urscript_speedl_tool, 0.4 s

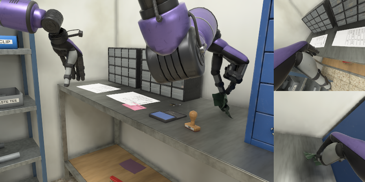R 410 201 945, -1 100 0, 100 1 1, 0, tips 27 71 215, 29 96 217, 12 78 110, -18 75 98, -39 73 89. L -347 199 1160, 0 100 0, -11 0 -99, 168, tips 26 19 216, 37 -182 218, 7 -183 219, -22 -184 213, -49 -181 180. Camera 1207, 0 22 98, 100 -1 0

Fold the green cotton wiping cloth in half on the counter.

speedl(in_tool([0.001, -0.004, -0.002, 0.00, 0.00, 0.00]), a=5) # right
rq_move(254) # right
set_thumb([0.000, 0.000, 0.000]) # right
set_index([0.000, 0.000, 0.000]) # right
set_middle([0.000, 0.000, 0.000]) # right
set_ring([0.000, 0.000, 0.000]) # right
set_little([0.000, 0.000, 0.000]) # right
speedl(in_tool([0.000, 0.000, 0.000, 0.00, 0.00, 0.00]), a=5) # left
rq_move(0) # left
set_thumb([0.000, 0.000, 0.000]) # left
set_index([0.000, 0.000, 0.000]) # left
set_middle([0.000, 0.000, 0.000]) # left
set_ring([0.000, 0.000, 0.000]) # left
set_little([0.000, 0.000, 0.000]) # left
